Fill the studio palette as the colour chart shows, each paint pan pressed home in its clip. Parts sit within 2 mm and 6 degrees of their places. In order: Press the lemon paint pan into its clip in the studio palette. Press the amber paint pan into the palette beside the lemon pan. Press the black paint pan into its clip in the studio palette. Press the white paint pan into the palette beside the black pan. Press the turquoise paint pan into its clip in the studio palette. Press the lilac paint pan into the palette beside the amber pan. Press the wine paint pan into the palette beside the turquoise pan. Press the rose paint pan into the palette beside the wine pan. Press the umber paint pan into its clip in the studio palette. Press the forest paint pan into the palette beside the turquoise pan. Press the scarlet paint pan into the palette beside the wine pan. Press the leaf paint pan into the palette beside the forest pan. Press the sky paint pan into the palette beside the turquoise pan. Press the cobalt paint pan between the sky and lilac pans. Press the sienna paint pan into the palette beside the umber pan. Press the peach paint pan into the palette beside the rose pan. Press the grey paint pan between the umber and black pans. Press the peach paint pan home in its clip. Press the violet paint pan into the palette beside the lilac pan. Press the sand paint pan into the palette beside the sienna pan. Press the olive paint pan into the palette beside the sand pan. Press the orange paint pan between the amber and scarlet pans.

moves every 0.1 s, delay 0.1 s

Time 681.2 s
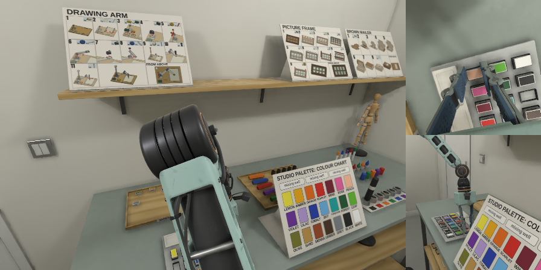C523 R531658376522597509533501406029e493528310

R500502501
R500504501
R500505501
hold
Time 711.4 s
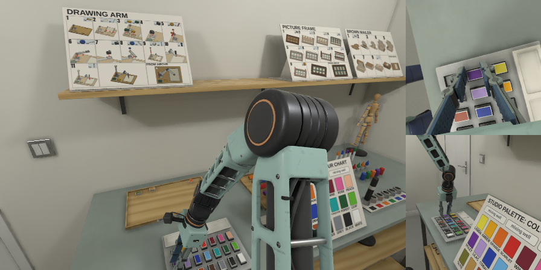C523 R476658348463592486466501594029e530521310

hold
hold
hold
hold
R500494499
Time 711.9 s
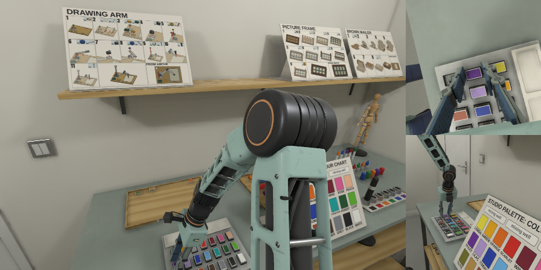C523 R477658349464592486466501594034e530521310

R499487501500501500500
R494481511500505500500
R489480523500509501503
R485483531500514501500
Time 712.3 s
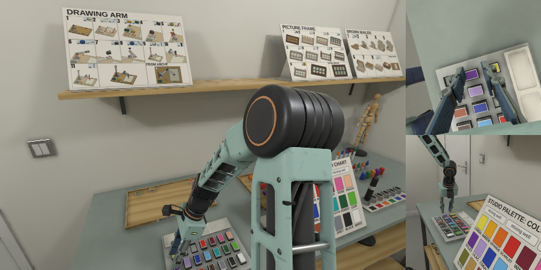C523 R475652352463592488471501596034e529520306

R483487536500517501503
R481491539501518501500
R482495540501519501500
R482496541501519501500
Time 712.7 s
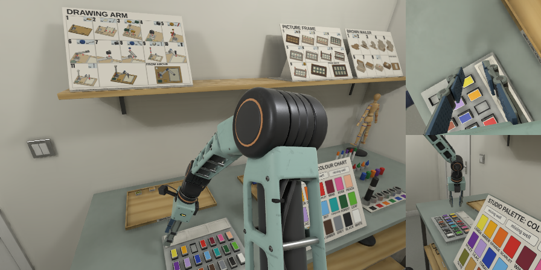C523 R468646369460592498496500600039e526520308

R482496540501518501500
R481496539501518501500
R480497539501519500500
R480498540501519500500e475510511
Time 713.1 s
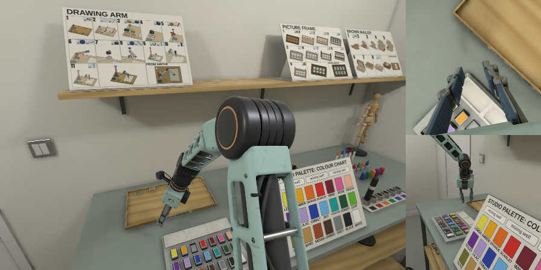C523 R460645387461591509524500597039e520524314

R480499541501518501500e474512511
R481499540501518501500e475513511
R482499540502519501500
R482500540502519501500
